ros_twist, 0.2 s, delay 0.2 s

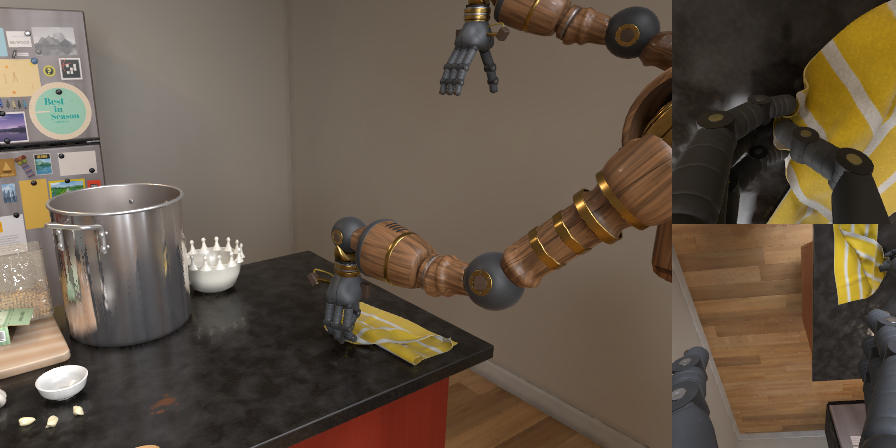R 666 15 1461, 0 0 -100, 0 100 0, 126, tips 0 -75 145, 23 74 147, 0 74 147, -23 74 147. L 648 397 937, 2 3 -100, 41 -91 -2, 0, tips 0 2 140, 23 0 143, 0 -14 148, -23 -1 143. Camera -248 1030 1514, 79 -54 -28, -56 -83 0

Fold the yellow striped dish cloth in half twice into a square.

right_twist: {linear: {x: 0.000, y: 0.000, z: 0.000}, angular: {x: 0.00, y: 0.00, z: 0.00}}
right_gripper: {position: 0.126}
right_thumb: {thumb_x: 0.000, thumb_y: 0.000, thumb_z: 0.000}
right_index: {index_x: 0.000, index_y: 0.000, index_z: 0.000}
right_middle: {middle_x: 0.000, middle_y: 0.000, middle_z: 0.000}
right_ring: {ring_x: 0.000, ring_y: 0.000, ring_z: 0.000}
left_twist: {linear: {x: 0.058, y: -0.031, z: 0.091}, angular: {x: 0.26, y: -0.10, z: 0.16}}
left_gripper: {position: 0.000}
left_thumb: {thumb_x: 0.000, thumb_y: 0.000, thumb_z: 0.000}
left_index: {index_x: 0.000, index_y: 0.004, index_z: -0.005}
left_middle: {middle_x: 0.000, middle_y: 0.005, middle_z: -0.006}
left_ring: {ring_x: 0.000, ring_y: 0.003, ring_z: -0.005}
